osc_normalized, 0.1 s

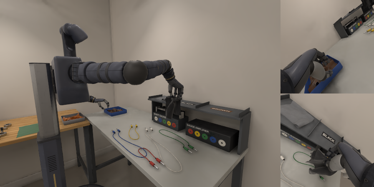R 553 -411 266, -10 1 -100, 99 -7 -10, 0, tips 16 41 123, 22 56 126, 4 55 125, -12 50 122, -28 51 109. L 385 328 87, 42 -28 -86, -79 36 -50, 25, tips 15 -27 124, 21 -67 125, 4 -67 126, -13 -67 121, -28 -70 109. Base. Camera -103 -955 432, 58 80 -15, 81 -59 -2

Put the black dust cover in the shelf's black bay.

[0.029, 0.002, -0.013, 0.003, 0.031, 0.014, 1.00, 0.000, 0.000, 0.000, 0.000, 0.000, 0.000, 0.000, 0.000, 0.000, 0.000, 0.000, 0.000, 0.000, 0.000, 0.000, 0.000, 0.000, 0.000, 0.000, 0.000, 0.000, 0.48, 0.000, 0.000, 0.000, 0.000, 0.000, 0.000, 0.000, 0.000, 0.000, 0.000, 0.000, 0.000, 0.000, 0.000, 0.000, 0.000, 0.000, 0.000]
